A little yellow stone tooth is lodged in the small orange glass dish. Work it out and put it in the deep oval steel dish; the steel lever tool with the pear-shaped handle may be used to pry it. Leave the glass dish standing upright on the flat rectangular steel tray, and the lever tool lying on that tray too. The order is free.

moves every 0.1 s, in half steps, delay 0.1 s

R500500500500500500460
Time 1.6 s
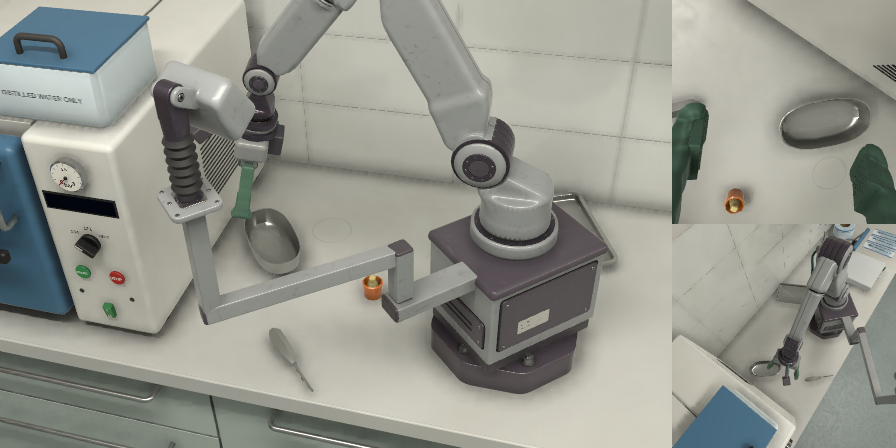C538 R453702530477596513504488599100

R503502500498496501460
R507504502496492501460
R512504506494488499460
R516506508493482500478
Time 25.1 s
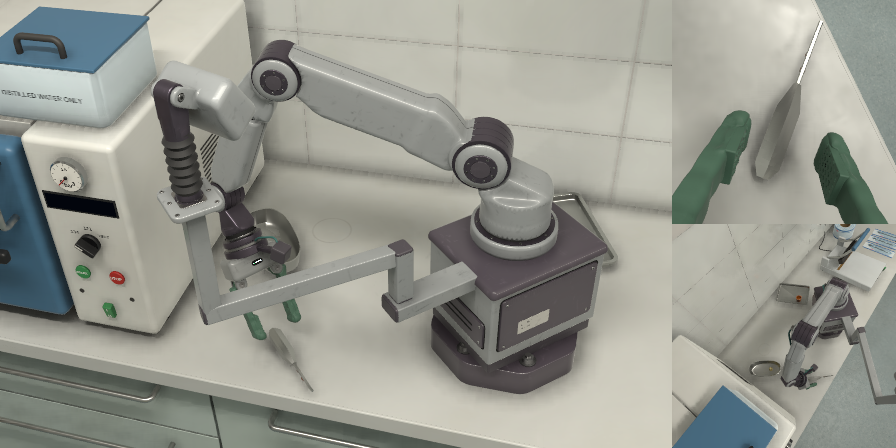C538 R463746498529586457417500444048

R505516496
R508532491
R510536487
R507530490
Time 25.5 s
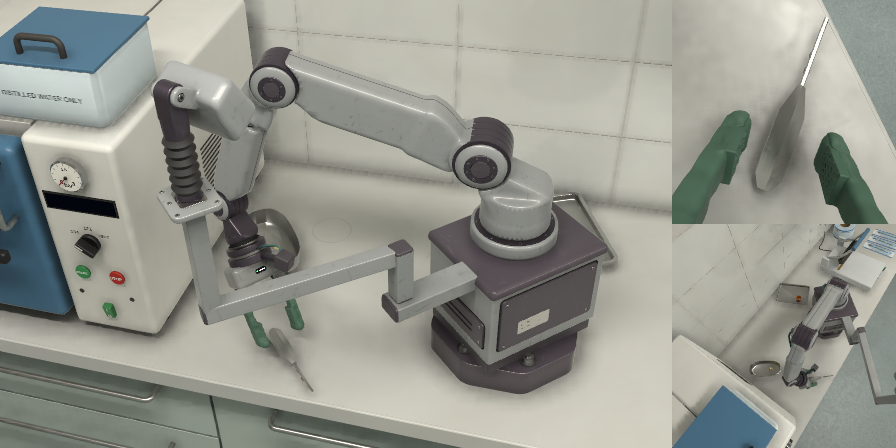C538 R464750497529586457417500444048

R504520492
R502512496
hold
hold
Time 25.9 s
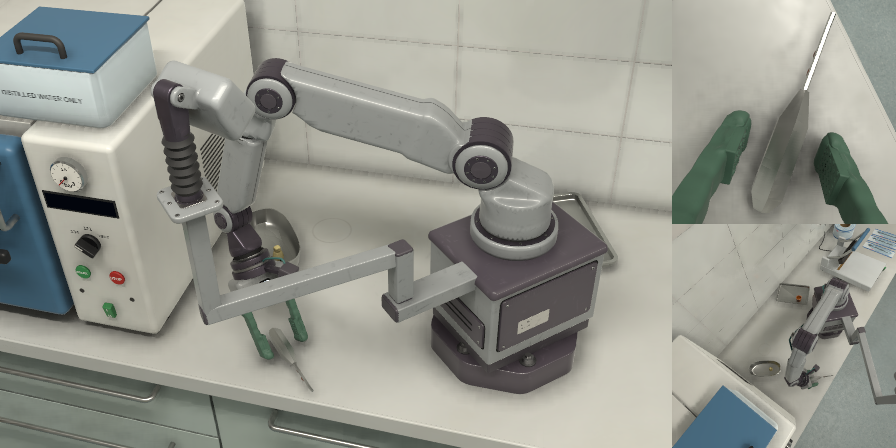C538 R465755495529586457417500444048

hold
R500500500500500500467
hold
hold
hold
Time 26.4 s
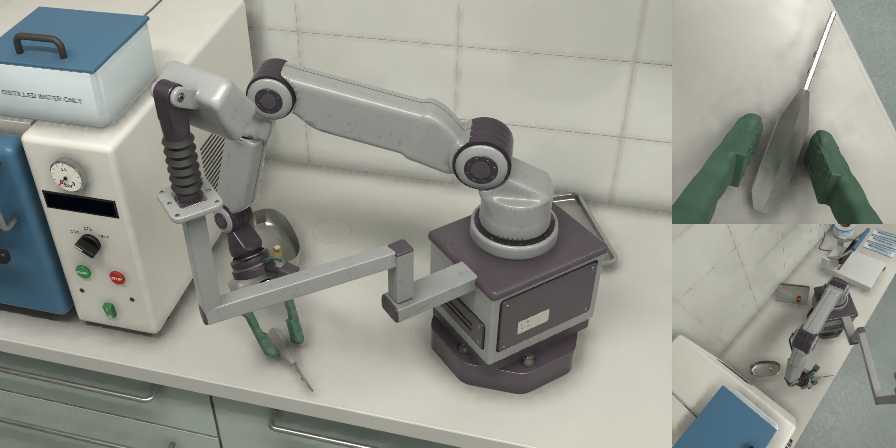C538 R465755495529586457417500444025

hold
hold
R500494500
R502484499
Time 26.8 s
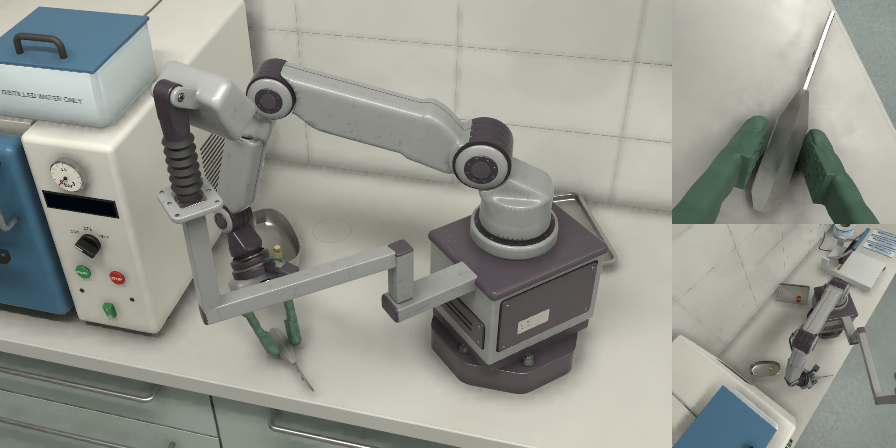C538 R465754495529586457417500444023

R500472500
R500466500
R500470500
hold
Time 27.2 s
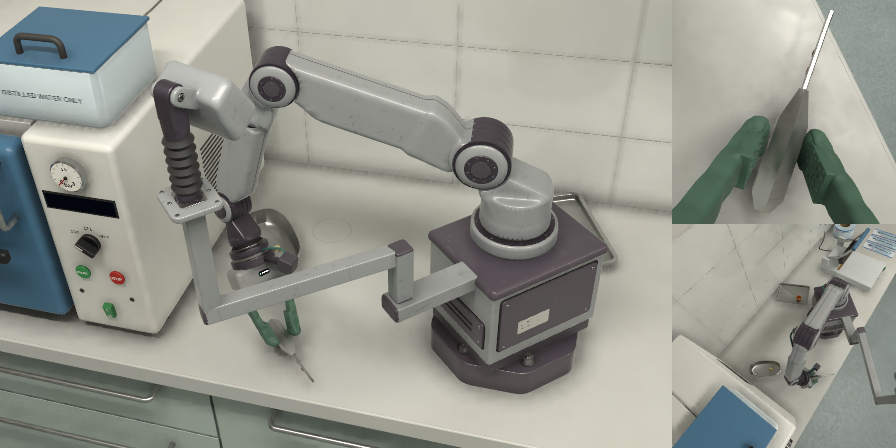C538 R465748495529586458417500444023

hold
hold
hold
R517498522500498497500
R535498549502496496500
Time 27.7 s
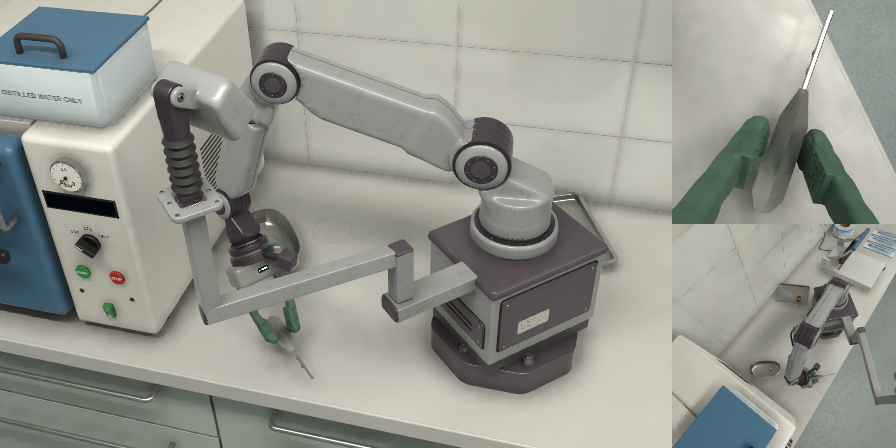C538 R465748495529586457417500444023

R550498570502494496500
R559498578504494495500
R565498583504494495500
R565498583505494496500
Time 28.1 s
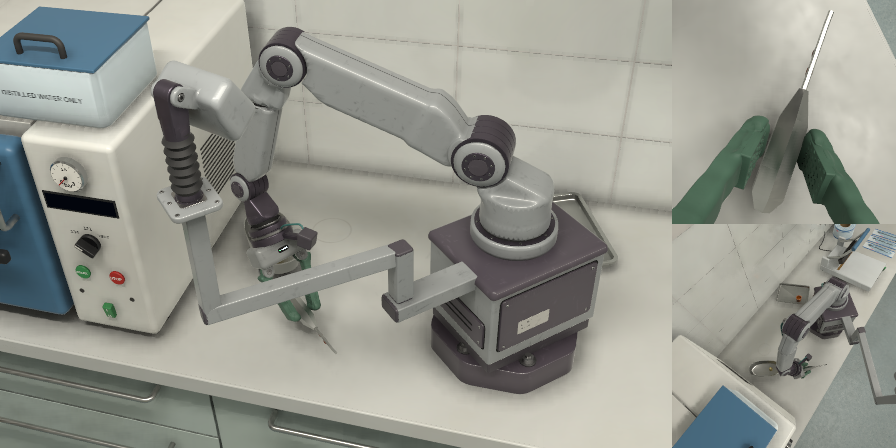C538 R475747509533585459419503441023

R567498582505492496500
R569498581504492495500
R570498580504494495500
R573496577505494496500
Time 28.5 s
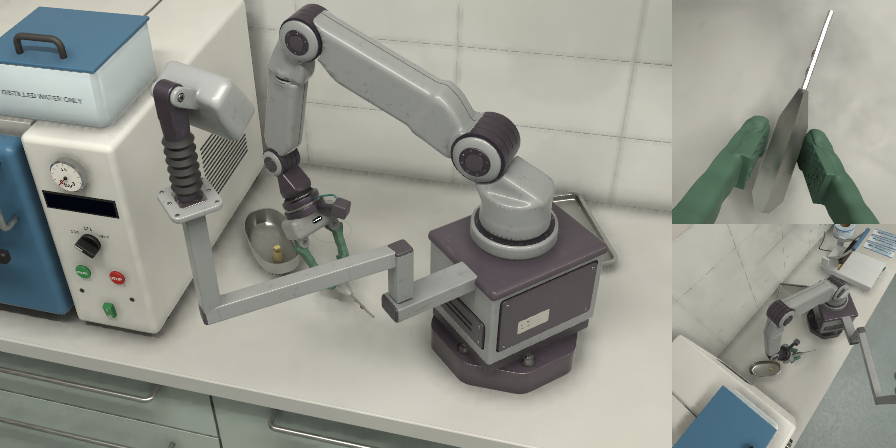C538 R489747527536585463422506438023

R577496572503492498500
R579498568503492498500
R584500565502494496500
R587500559500494497500
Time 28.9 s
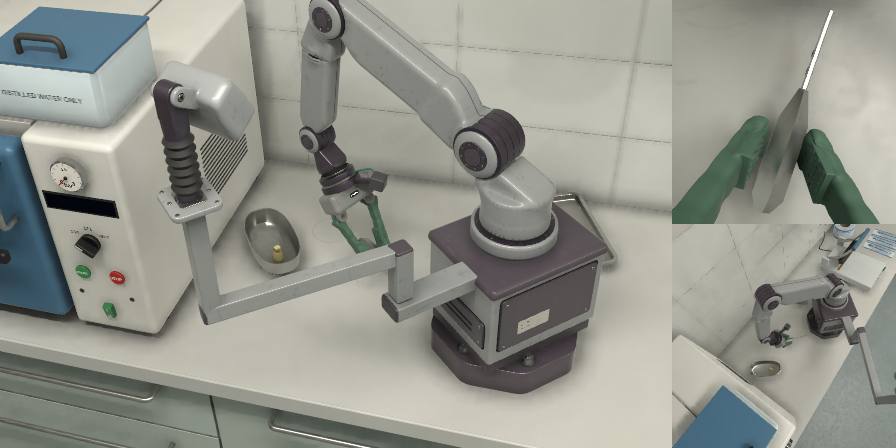C538 R506746543539585466425508434023

R593500553499494498500
R595500546499494498500
R597500539499494498500
R598500534499494498500
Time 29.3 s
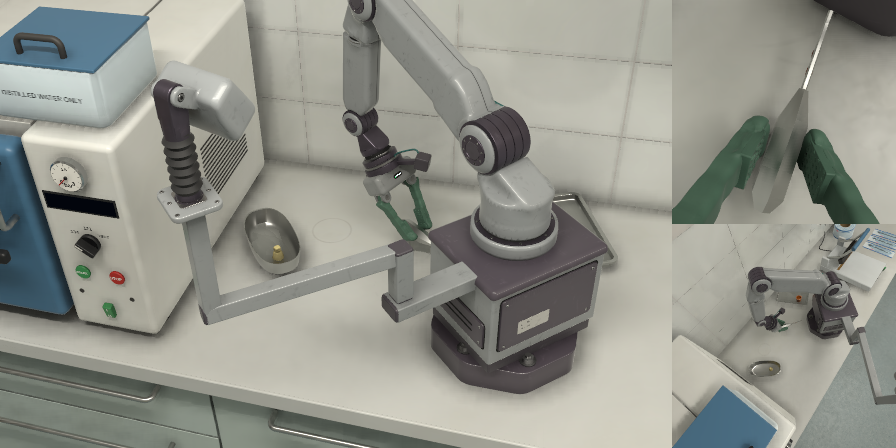C538 R526746555541585466427508432023

R600496530499494498500
R602492526500494500500
R603492520
R602492516500496500500
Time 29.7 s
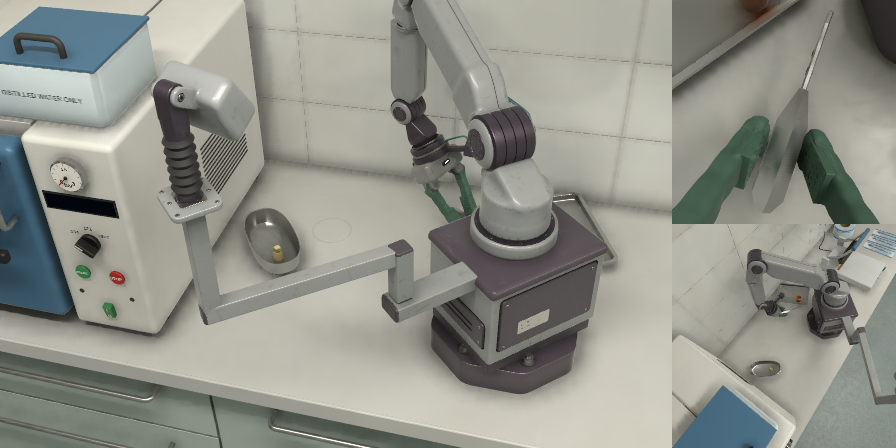C538 R548746562542584467430507429023

R603494510500494503500
R602498506500494503500
R592512503498494504500
R578528501496492505500
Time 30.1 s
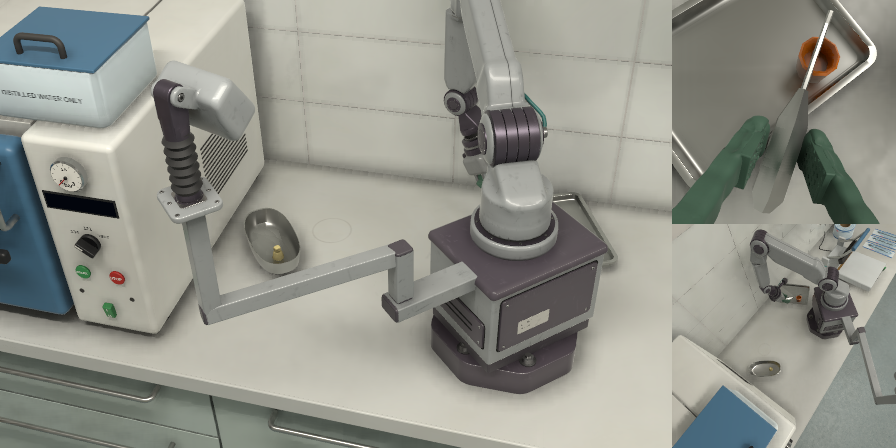C538 R570745564541585468432505427023

R550534500495494504500
R526532501498496501500
R511524502500496500500
R504516502
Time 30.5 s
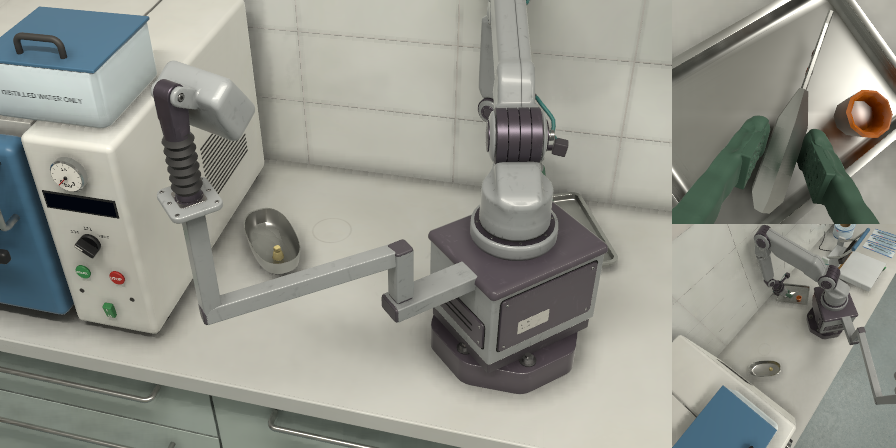C538 R582750564540585466434501425023

hold
R498502501
hold
hold
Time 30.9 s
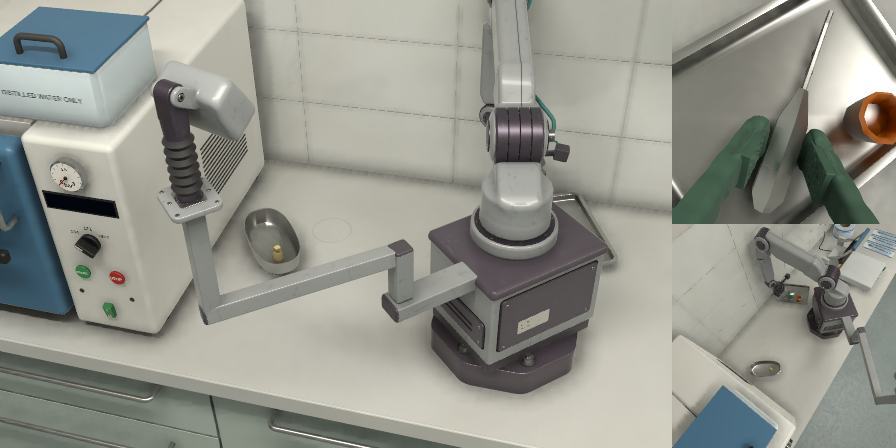C538 R583753564540586467435501424023

R500500500498500501516
hold
hold
hold
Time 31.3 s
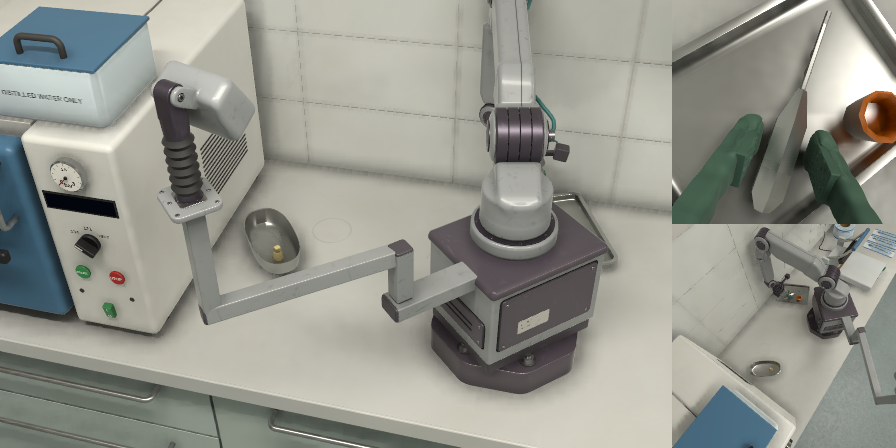C538 R583753564540586467435500424032

R500496500
R496480498500498500500
R492458499500494500500
R486434501500488500500
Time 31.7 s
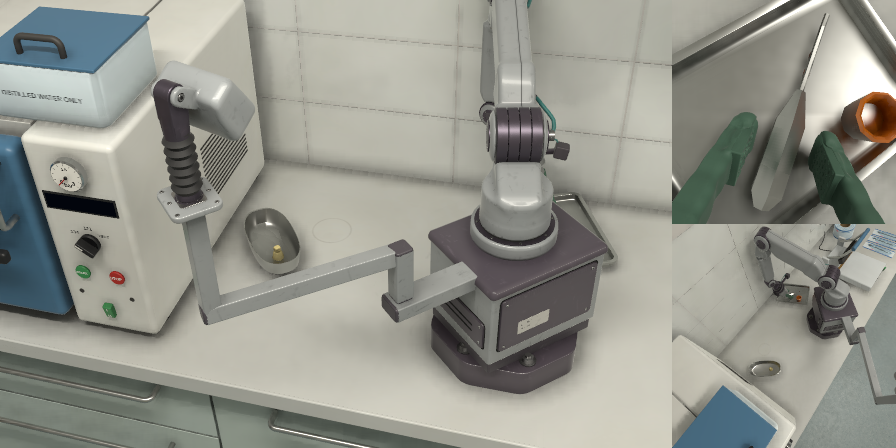C538 R583752564540586467436500423039

R481418504500482500500
R481412512498478501500
R484412519498476501500
R490424523500478500500
